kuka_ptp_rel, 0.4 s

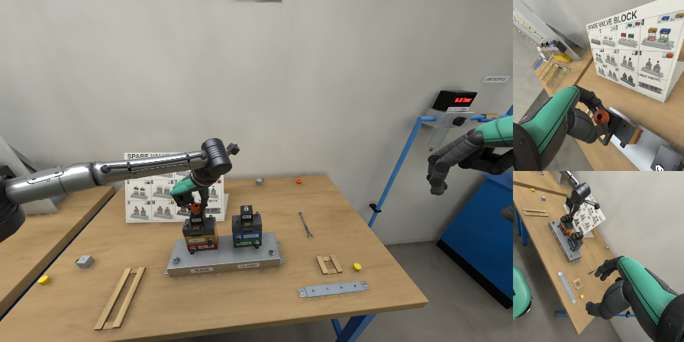R joints 131 106 -79 132 115 -95 4, 271 -328 444, -1 -1 -100, 86 50 -1, 54, tips 15 13 124, 24 81 125, 6 81 125, -10 40 66, -21 39 60. L joints 97 25 -98 90 62 -105 122, 535 118 231, 1 1 -100, -51 -86 -1, 23, tips 16 -29 124, 24 -67 125, 6 -67 125, -10 -43 56, -22 -41 51. Torso joints 321. Base. Camera 114 -11 600, 85 -10 -52, -11 -99 1

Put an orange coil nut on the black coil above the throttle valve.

R: PTP_REL {A1 0.04, A2 0.06, A3 0.04, A4 0.05, A5 0.04, A6 -0.04, A7 0.01}
R: GRIP(54.1)
L: PTP_REL {A1 0.45, A2 -0.05, A3 0.45, A4 0.00, A5 0.32, A6 -0.55, A7 -0.31}
L: GRIP(7.8)
